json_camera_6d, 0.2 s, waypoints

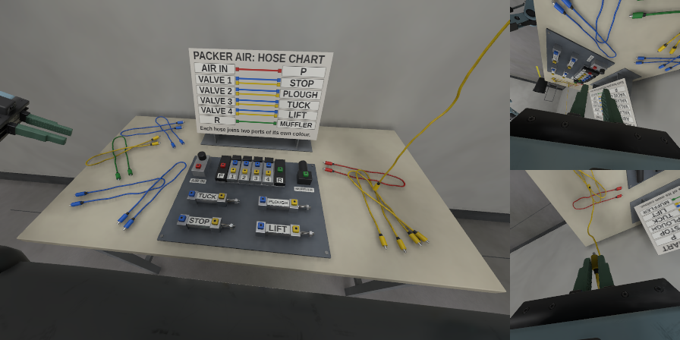R 443 -238 244, 13 26 96, -95 -24 20, 13. L -479 -87 424, 72 29 63, -25 -74 62, 25. Base. Head 5 50. Camera 521, 0 -64 -76
{"right": {"position": [0.443, -0.238, 0.244], "rotation": [-0.282, 0.934, -0.218, -0.950, -0.240, 0.199], "gripper": 0.013}, "left": {"position": [-0.479, -0.087, 0.424], "rotation": [-0.649, 0.604, 0.462, -0.246, -0.741, 0.624], "gripper": 0.025}, "base": [0.000, 0.000, 0.000], "head": [0.094, 0.870]}

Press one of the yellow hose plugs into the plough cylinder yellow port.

{"right": {"position": [0.446, -0.273, 0.212], "rotation": [-0.195, 0.977, -0.087, -0.972, -0.180, 0.153], "gripper": 0.000}, "left": {"position": [-0.479, -0.087, 0.425], "rotation": [-0.649, 0.605, 0.462, -0.246, -0.741, 0.624], "gripper": 0.025}, "base": [0.000, 0.000, 0.000], "head": [0.094, 0.870]}
